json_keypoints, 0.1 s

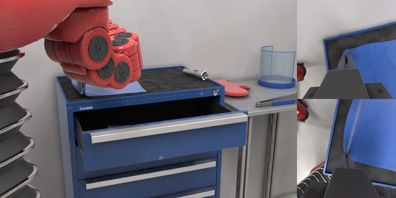R 609 207 1001, 16 21 -97, 79 -62 0, 5. L 801 388 1002, 44 32 -84, 59 -81 0, 6. Camera -561 -686 1399, 85 43 -30, 45 -89 -1
{"right": {"points": [589.4, 182.6, 1116.7, 599.1, 214.9, 1000.8, 618.7, 199.6, 1000.9]}, "left": {"points": [748.5, 349.9, 1103.3, 808.6, 377.5, 1002.3, 793.0, 398.9, 1002.4]}}

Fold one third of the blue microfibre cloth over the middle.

{"right": {"points": [582.2, 186.9, 1128.0, 592.5, 216.1, 1011.6, 608.2, 203.7, 1011.6]}, "left": {"points": [742.4, 355.2, 1116.8, 800.9, 381.8, 1014.6, 785.6, 402.7, 1014.6]}}
